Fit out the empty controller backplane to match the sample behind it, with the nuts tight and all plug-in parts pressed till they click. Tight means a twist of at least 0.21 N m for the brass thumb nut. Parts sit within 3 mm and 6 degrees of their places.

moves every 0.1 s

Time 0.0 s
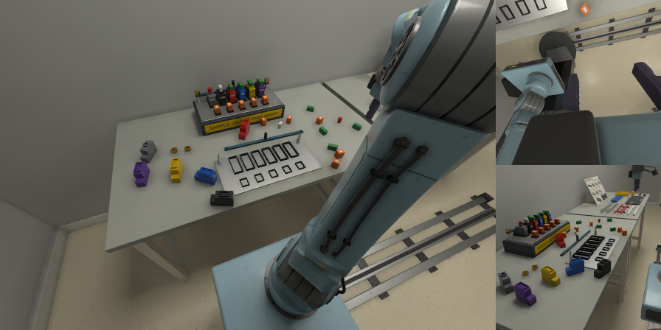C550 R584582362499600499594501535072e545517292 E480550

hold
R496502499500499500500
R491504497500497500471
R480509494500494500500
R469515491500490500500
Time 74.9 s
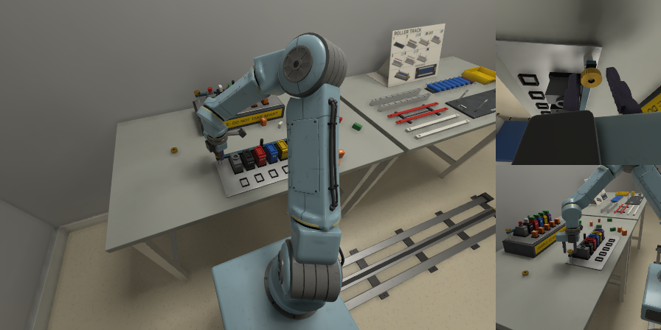C550 R474639375501600499434501575038e529539340 E480550

R505500506500452501500
R504501506500451500500
R502500507499451500500e514512513
R500500507499453500500e513513513
R499500506500457500500e509511511
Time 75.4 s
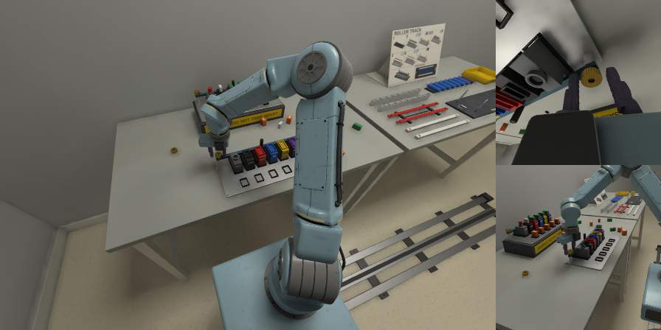C550 R475639378501600499400501495038e536544346 E480550

R497500504500465500462
R497501503500479500500
hold
R499500499
hold
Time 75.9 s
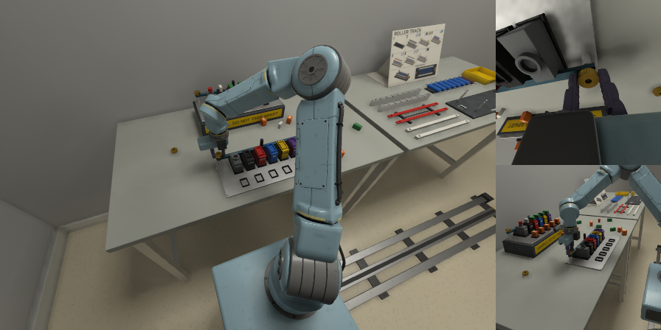C550 R474639379501600500405500469027e537547348 E480550

hold
R501500499500503500500
R501501498500517500500
R501502496500532500500
R500502494500543500500e479483483
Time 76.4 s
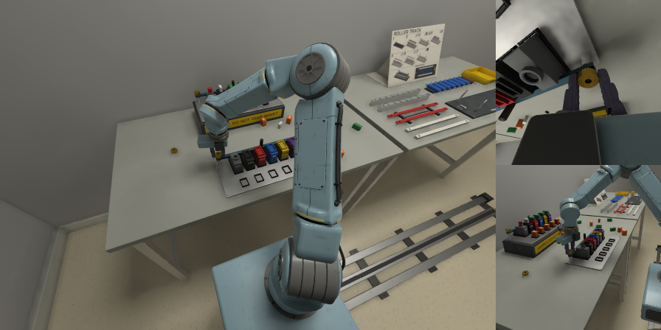C550 R474639378500600499400500501027e536545347 E480550

R500502494500550500500e473479478
R498502494500553499500e477485482
R497501495500553500500
R496501496500553500500
R495501497500555499500
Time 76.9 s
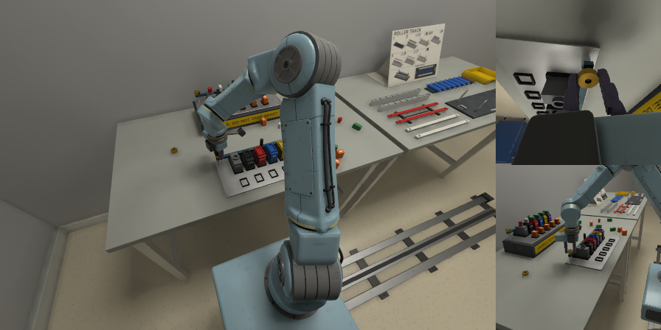C550 R473639375500600499445501584027e525537338 E480550

R494501498500555499500
R493501499500557500500
R493501501501555500500
R493501502501555500500
R494501504500556500500
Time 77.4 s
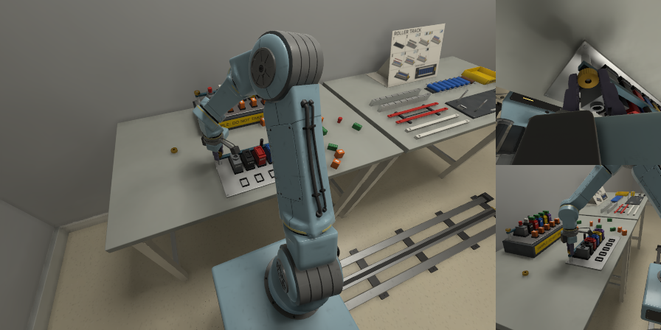C550 R470639375500600499536501593027e515535333 E480550

R495501505500555500500
R496501506501555500500
R497501507501556499500
R498501508500556499500
R500501508500555500500
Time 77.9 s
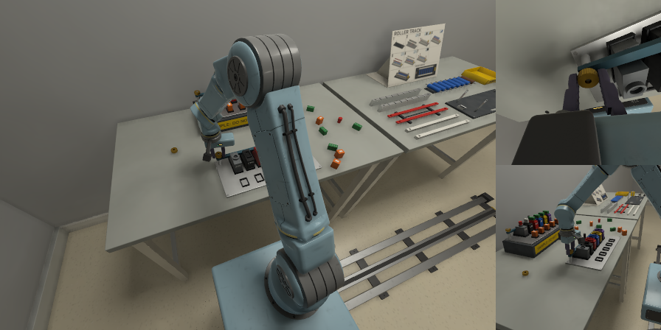C550 R468639377500600498600500507027e505535329 E480550

R501501508501555500500
R503501508501557499500
R504501507501555499500e488502496
R506501506501555499500
R507501505500555500500
